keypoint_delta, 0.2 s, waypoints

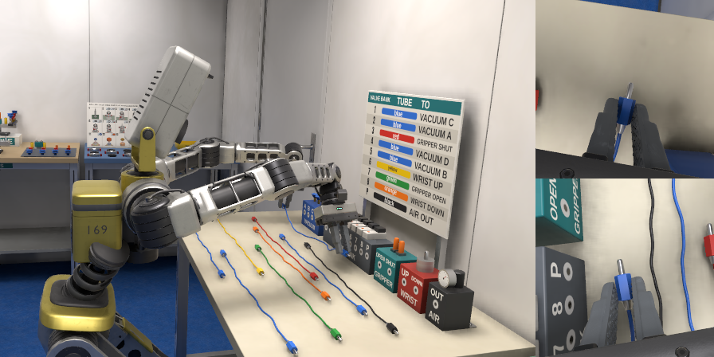R 231 459 1412, 22 88 -41, -91 3 -42, 15. L 84 460 1890, -9 93 36, 98 1 21, 15. Base. Camera 521, 1 19 98, 100 -6 0

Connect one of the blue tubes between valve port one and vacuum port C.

R479473519514499516527501512 L494473482510500497517500509 B500500500
